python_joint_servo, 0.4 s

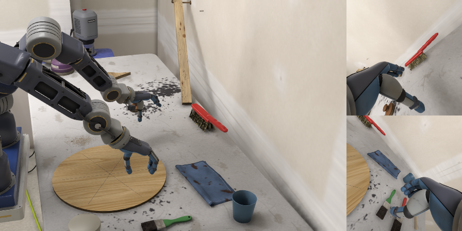R joints 78 25 61 122 -27 10 -2, 642 -298 924, 3 0 -100, 100 1 3, 44, tips 12 11 105, 18 67 105, 3 68 105, -11 68 102. L joints -41 41 -47 120 17 -20 25, 761 160 862, 33 13 -94, -83 -44 -35, 81, tips 13 11 103, 17 -89 104, 3 -90 105, -10 -90 102. Torso joints 435. Camera 472 -1308 1630, 22 86 -46, 97 -24 2
right.servo_j([1.369, 0.440, 1.063, 2.125, -0.479, 0.179, -0.040])
right.gripper.move(0.044)
right.move_thumb(0.012, 0.011, 0.105)
right.move_index(0.018, 0.067, 0.105)
right.move_middle(0.003, 0.068, 0.105)
right.move_ring(-0.011, 0.068, 0.102)
left.servo_j([-0.724, 0.717, -0.814, 2.090, 0.302, -0.343, 0.440])
left.gripper.move(0.081)
left.move_thumb(0.013, 0.011, 0.103)
left.move_index(0.017, -0.089, 0.104)
left.move_middle(0.003, -0.090, 0.105)
left.move_ring(-0.010, -0.090, 0.102)
torso.move(0.435)

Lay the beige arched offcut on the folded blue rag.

right.servo_j([1.435, 0.418, 1.128, 2.128, -0.451, 0.240, -0.054])
right.move_thumb(0.013, 0.011, 0.105)
left.servo_j([-0.417, 0.631, -0.699, 2.125, 0.105, -0.383, 0.460])
left.move_index(0.017, -0.089, 0.105)
